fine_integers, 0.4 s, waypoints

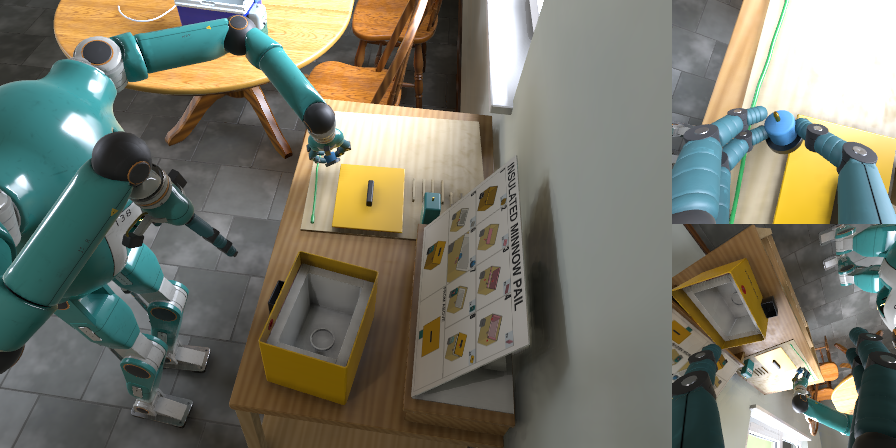R 404 -206 1223, 11 29 -95, -94 35 0, 126, tips 0 -75 146, 12 74 147, -12 74 147. L 530 359 893, 3 45 -89, 96 25 16, 25, tips 0 19 145, 12 -25 146, -12 -22 147. Base. Camera 733 -736 1942, -11 63 -77, 98 17 0
40380,-20639,122313,-16410,23538,2602,12610,0,-7490,14558,1151,7364,14674,-1151,7364,14674,52999,35936,89334,-16945,-22719,-5648,2511,0,1865,14456,1151,-2472,14623,-1151,-2239,14746,0,0,0

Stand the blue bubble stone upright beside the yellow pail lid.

40375,-20646,122312,-16408,23537,2607,12610,0,-7487,14560,1151,7360,14675,-1152,7360,14675,53447,37097,88998,-17302,-20508,-6619,1011,0,919,14085,1152,-2461,14629,-1151,-723,14243,12,9,-2
